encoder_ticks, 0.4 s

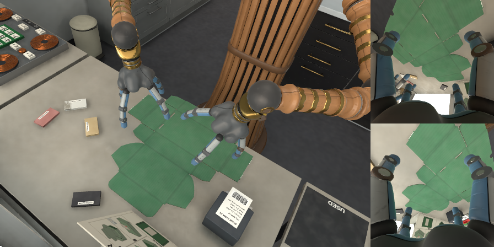R joints 43 70 -87 92 78 -84 -44, 728 -161 136, 0 22 -98, -1 98 22, 195, tips 0 -110 179, 109 0 179, 0 109 179, -109 0 179. L joints 44 66 -81 94 82 -85 -36, 717 124 176, -2 -37 -93, -12 92 -37, 195, tips 0 110 179, 110 0 179, 0 -110 179, -110 0 179. Torso joints 463. Base. Camera 1225 288 871, -56 -29 -78, -57 82 10
2543,2840,1056,3092,2938,1096,1551,195,0,-110,179,109,0,179,0,109,179,-109,0,179,2549,2800,1128,3120,2981,1086,1635,195,0,110,179,110,0,179,0,-110,179,-110,0,179,463,0,0,2048

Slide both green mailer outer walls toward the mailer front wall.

2543,2839,1055,3091,2938,1096,1551,195,0,-110,179,109,0,179,0,109,179,-109,0,179,2551,2837,1069,3109,2968,1109,1597,195,0,110,179,110,0,179,0,-110,179,-110,0,179,464,0,0,2048
